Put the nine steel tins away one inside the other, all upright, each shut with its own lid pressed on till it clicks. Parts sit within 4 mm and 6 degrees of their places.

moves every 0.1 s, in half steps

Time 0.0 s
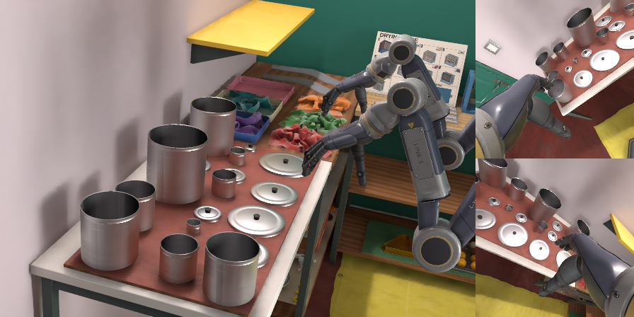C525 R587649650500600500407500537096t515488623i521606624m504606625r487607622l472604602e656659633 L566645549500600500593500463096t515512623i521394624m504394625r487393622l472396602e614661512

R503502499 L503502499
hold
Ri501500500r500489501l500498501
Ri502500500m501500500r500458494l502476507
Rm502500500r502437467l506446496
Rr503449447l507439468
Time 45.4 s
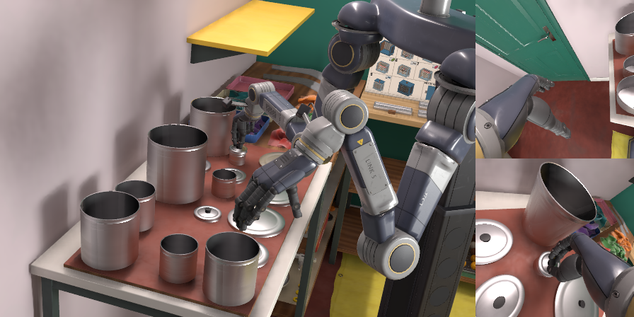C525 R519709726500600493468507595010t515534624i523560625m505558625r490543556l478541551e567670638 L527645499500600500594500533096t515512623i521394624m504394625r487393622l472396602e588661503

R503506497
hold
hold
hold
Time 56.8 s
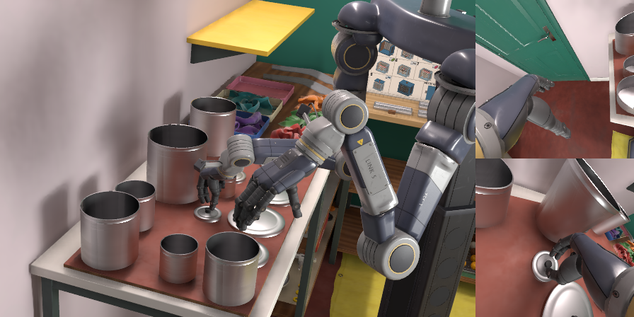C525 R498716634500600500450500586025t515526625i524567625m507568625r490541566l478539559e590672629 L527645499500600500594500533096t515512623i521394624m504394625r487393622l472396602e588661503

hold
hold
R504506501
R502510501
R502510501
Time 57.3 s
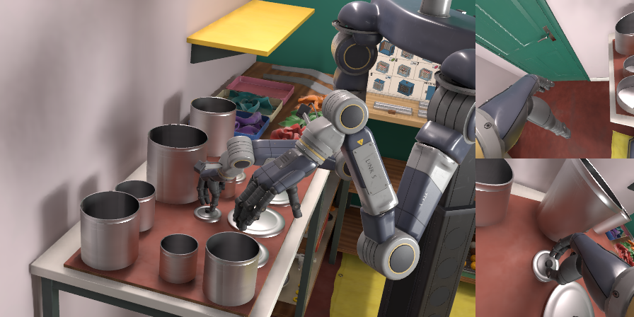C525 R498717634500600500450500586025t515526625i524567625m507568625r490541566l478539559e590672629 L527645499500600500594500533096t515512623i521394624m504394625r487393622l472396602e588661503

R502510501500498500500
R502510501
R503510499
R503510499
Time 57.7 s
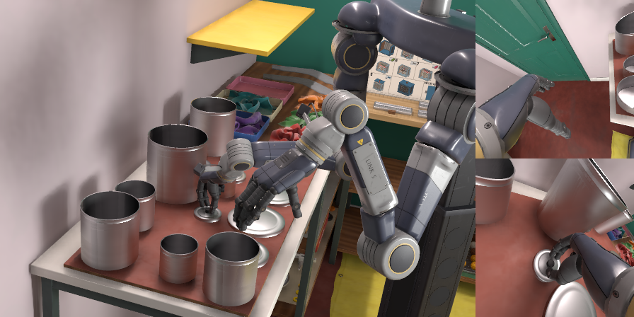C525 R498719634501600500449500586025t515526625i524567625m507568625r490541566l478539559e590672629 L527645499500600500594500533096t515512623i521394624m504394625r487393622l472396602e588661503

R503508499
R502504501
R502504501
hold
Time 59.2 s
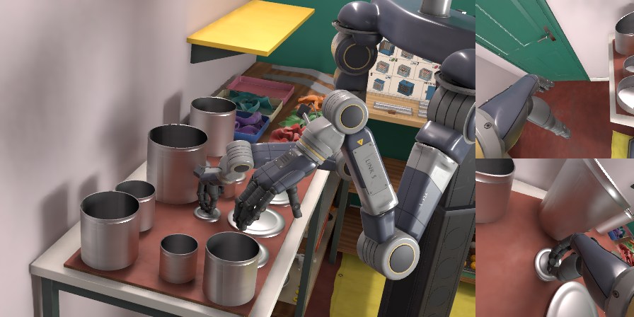C525 R498720634500600500449500586011t515535624i524561625m506561625r490541564l479539557e590672629 L527645499500600500594500533096t515512623i521394624m504394625r487393622l472396602e588661503

Ri499493498r500500497
R503500499r500500497l501501498
R503496499m500493497l500501498
R503492499r500500497l500500498
R503484499l500500498
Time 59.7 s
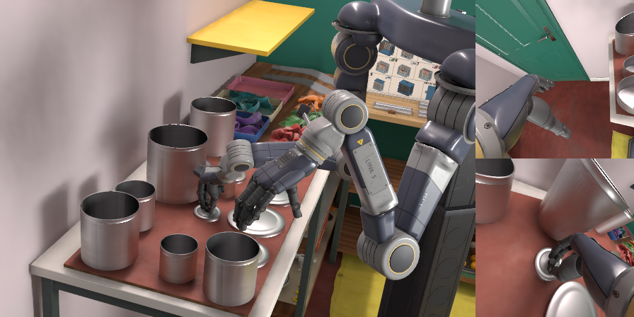C525 R498719634501600500449500586010t515535624i524561625m506560625r490541560l479540554e590672629 L527645499500600500594500533096t515512623i521394624m504394625r487393622l472396602e588661503

R503478499r500501497l500501498
R504472501
R507466505
R509462510500502500500r500501498l500501499
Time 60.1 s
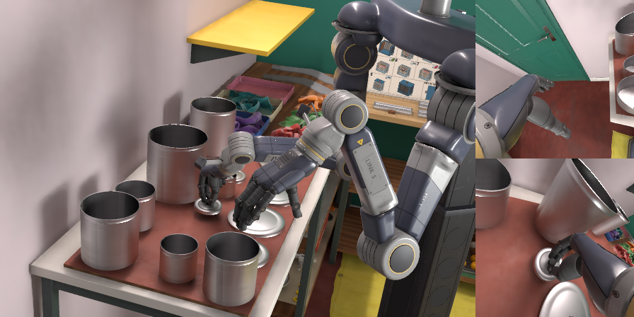C525 R499713635500600500449500586010t515535624i524561625m506560625r490541558l479541552e590672629 L527645499500600500594500533096t515512623i521394624m504394625r487393622l472396602e588661503

R512462515500504500500
R513466517500506500500
R511472517
R507484511500502500500
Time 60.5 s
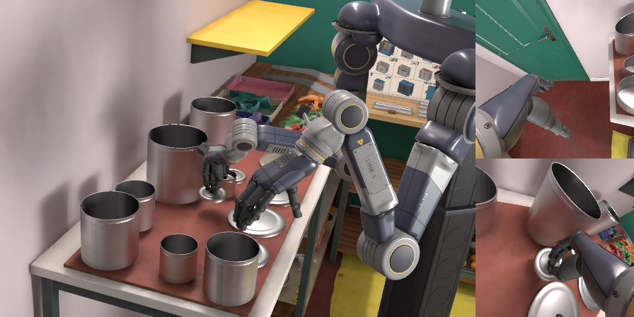C525 R501705639500600500452500587010t515535624i524561625m506560625r490542556l478542551e591672628 L527645499500600500594500533096t515512623i521394624m504394625r487393622l472396602e588661503

hold
hold
hold
R507496505500502500500
R510492514498504499500
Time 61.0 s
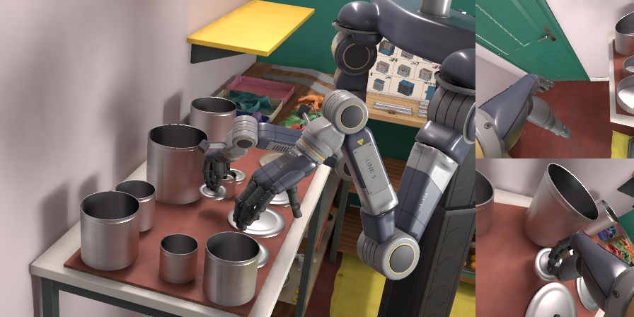C525 R501704640500600500452500588010t515535624i524561625m506560625r490542556l478542551e591672628 L527645499500600500594500533096t515512623i521394624m504394625r487393622l472396602e588661503

R515488524496504499500
R518484532496504501500
R522486540496506501500
R522488550498510499500
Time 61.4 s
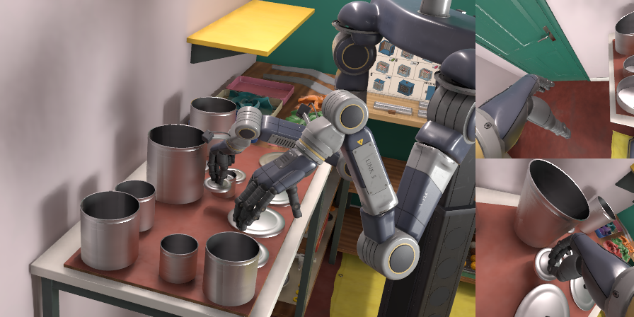C525 R504701647501600496456503590010t515535624i524561625m506560625r490542556l478542551e593671627 L527645499500600500594500533096t515512623i521394624m504394625r487393622l472396602e588661503

R519492554498510499500
R516496557496510499500
R514500556498508499500
R510502555499508502500
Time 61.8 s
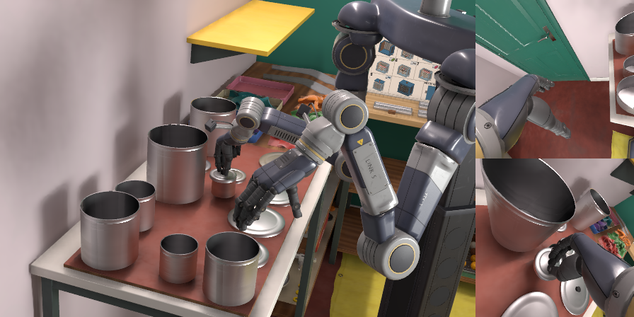C525 R508700659501600494462506592010t515535624i524561625m506560625r490542556l478542551e593671626 L527645499500600500594500533096t515512623i521394624m504394625r487393622l472396602e588661503

R508504548
R507506541502502501500t500513496i498492497r500501499
R506508530
R505506523502502501500
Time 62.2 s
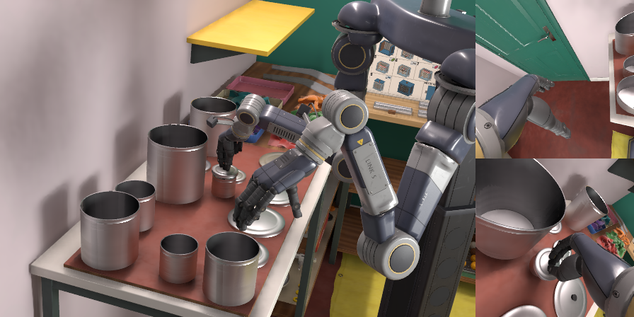C525 R509702668501600494464506593010t514535624i523560625m506560625r490543556l478542551e592671625 L527645499500600500594500533096t515512623i521394624m504394625r487393622l472396602e588661503

hold
R501502503
R503502499500500500500
hold
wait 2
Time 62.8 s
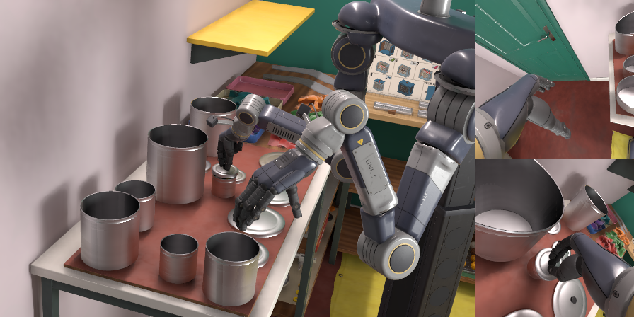C525 R509702670501600494465505594010t514534624i523560625m506560625r490543556l478542551e591671625 L527645499500600500594500533096t515512623i521394624m504394625r487393622l472396602e588661503

R501502498498500499500
R500504500497500497500
R502504501
R503504499498500499500
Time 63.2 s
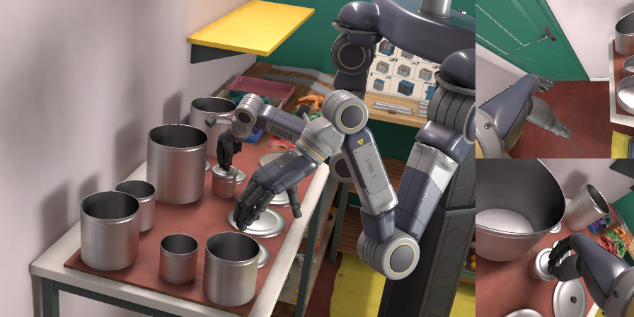C525 R508703670502600493465507593010t514534624i523560625m506560625r490543556l478542551e590672625 L527645499500600500594500533096t515512623i521394624m504394625r487393622l472396602e588661503

R503504499498500499500
R503504499
R503506499
R503506499
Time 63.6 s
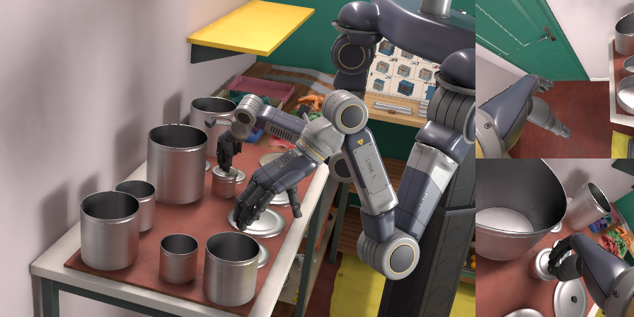C525 R509704670503600492465508593010t514534624i523560625m506560625r490543556l478542551e590672625 L527645499500600500594500533096t515512623i521394624m504394625r487393622l472396602e588661503

R503506499
R503506499
R503506499
R503504499
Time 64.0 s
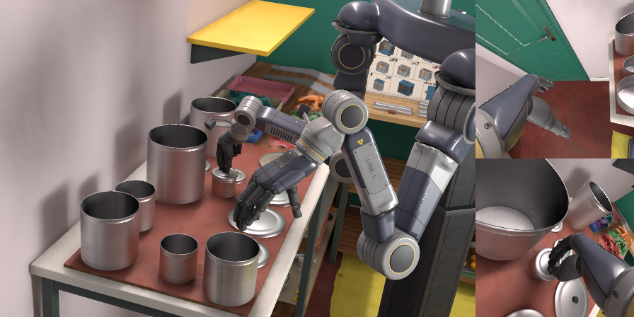C525 R509705670503600492465508593010t514534624i523560625m506560625r490543556l478542551e590672625 L527645499500600500594500533096t515512623i521394624m504394625r487393622l472396602e588661503

hold
hold
R503502499
R503504499
R503506499
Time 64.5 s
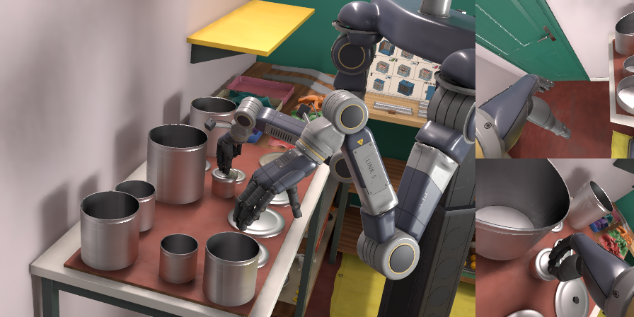C525 R508705670503600492465508593010t514534624i523560625m506560625r490543556l478542551e590672625 L527645499500600500594500533096t515512623i521394624m504394625r487393622l472396602e588661503

R503506499
R503508499
Rt502514495i499494498
R503510499
R503512499
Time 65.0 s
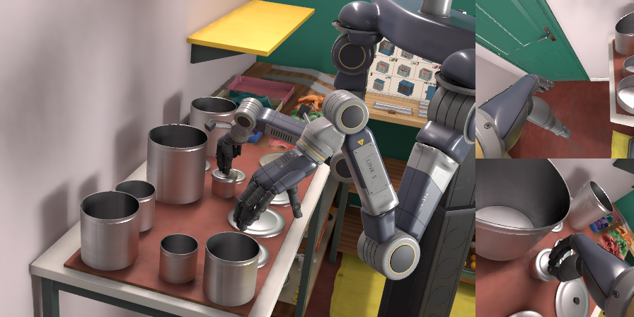C525 R508706670502600493465508593010t514534624i523559624m506560624r490543556l478542551e590672625 L527645499500600500594500533096t515512623i521394624m504394625r487393622l472396602e588661503

R503514497
R503516497
R503516497
R503516497
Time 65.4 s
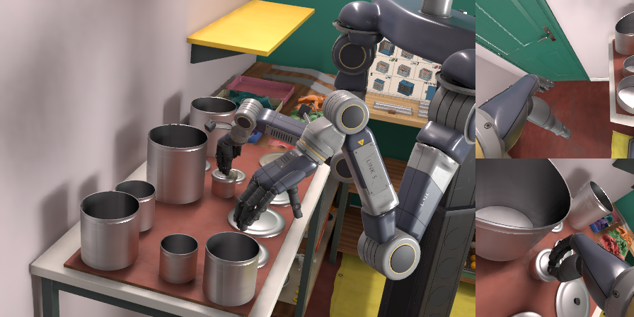C525 R508706670502600493465507594010t514533624i523559624m506559624r490543556l478542551e591671625 L527645499500600500594500533096t515512623i521394624m504394625r487393622l472396602e588661503

hold
Ri500496500m501496499
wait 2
R504512495
R504506495
R503502497
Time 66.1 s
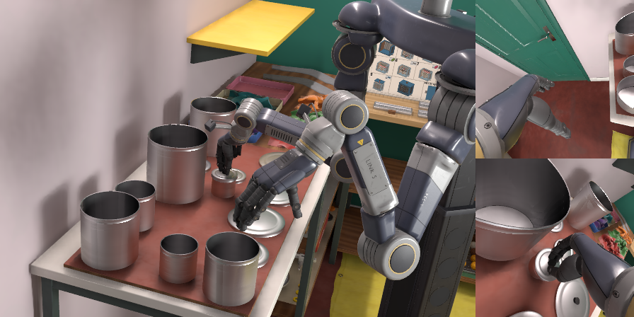C525 R508706670502600493465508594010t514534624i524559625m507560625r490543556l478542551e590672625 L527645499500600500594500533096t515512623i521394624m504394625r487393622l472396602e588661503

R503500497
R503496497
R503492499t502513497l500500499
R503488499t502512497
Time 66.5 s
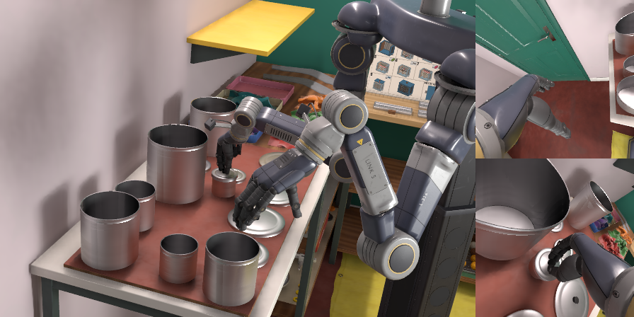C525 R508705670503600492465508593011t515534624i524560625m507560625r490543556l478542551e590672625 L527645499500600500594500533096t515512623i521394624m504394625r487393622l472396602e588661503

R503486499i498495498
R503484499t502512496
R503486499
R503492499
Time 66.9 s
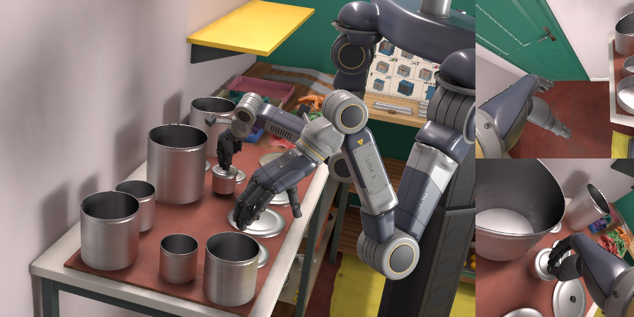C525 R509702670503600492465508593011t516534624i523561625m507560625r490543556l478542550e589672625 L527644499500600500594500533096t515512623i521394624m504394625r487393622l472396602e588661503

R503496499
Rt501514495i499493497m499493497
hold
R503498499500498500500
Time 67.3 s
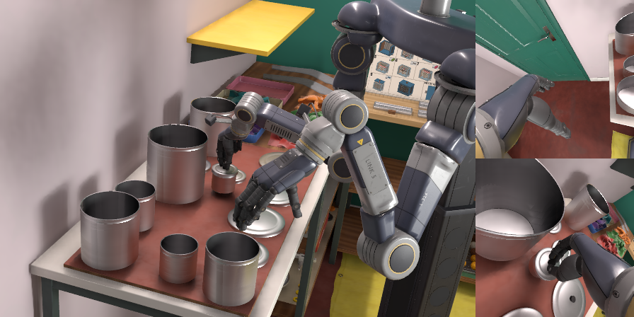C525 R509702670503600492465508593010t516535624i523561625m506560625r490543556l478542550e589672625 L527644499500600500594500533096t515512623i521394624m504394625r487393622l472396602e588661503

R506494489500496500500t501513496i499493498
R507486479500492500500
R510478465500488500500
R512472455500482500500
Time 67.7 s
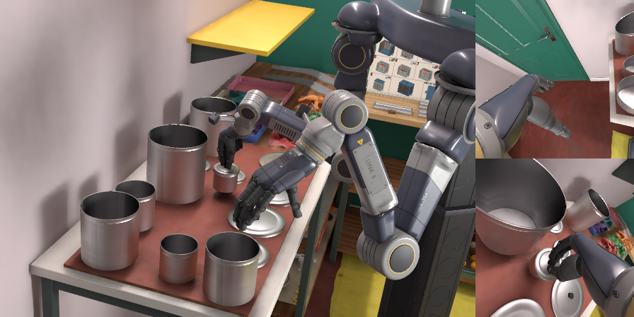C525 R510698664503600492458508591010t516534624i523561625m506560625r490543555l478542550e591671625 L527645499500600500594500533096t515512623i521394624m504394625r487393622l472396602e588661503

R508470441500476500500
R502468429499472502500
R497470425497472501500
R493472425498470499500
